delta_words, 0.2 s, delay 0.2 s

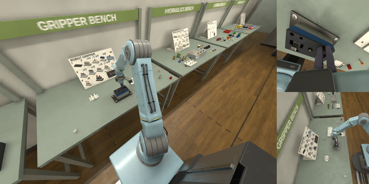R -146 568 607, 0 100 0, 18 0 98, 8. Base. Camera 665, 0 73 68, 100 0 0

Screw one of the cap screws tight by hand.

R left 2 away 1 cw 49 close 7 B500500500
